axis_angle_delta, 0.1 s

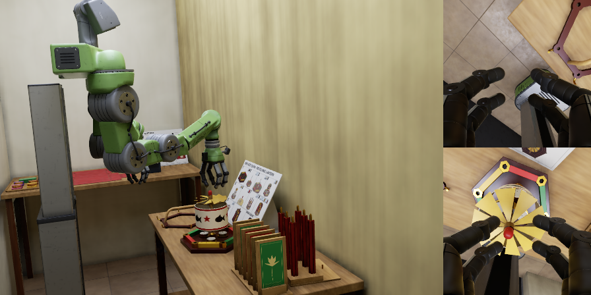R 472 119 248, 0 0 -100, 43 -90 0, 38, tips 18 -27 147, 18 27 146, -18 27 146, -18 -27 147. L 223 593 200, -1 0 -100, 71 -71 0, 30, tips 18 23 147, 18 -23 147, -18 -23 147, -18 23 147. Base. Camera -19 -1559 642, 30 94 -14, 95 -31 -6

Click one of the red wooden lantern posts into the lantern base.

right position: 1.4 -4.2 0.9; rotation: -0.01 0.02 -1.00 11.6; gripper: 3.9; thumb: 0.0 0.0 0.0; index: 0.0 0.1 0.0; middle: 0.0 0.1 0.0; ring: 0.0 -0.1 0.0
left position: 0.0 -0.1 0.0; rotation: 0.86 -0.51 -0.02 0.1; gripper: 3.0; thumb: 0.0 0.0 0.0; index: 0.0 0.0 0.0; middle: 0.0 0.0 0.0; ring: 0.0 0.0 0.0
base: 0.0 0.0 0.0
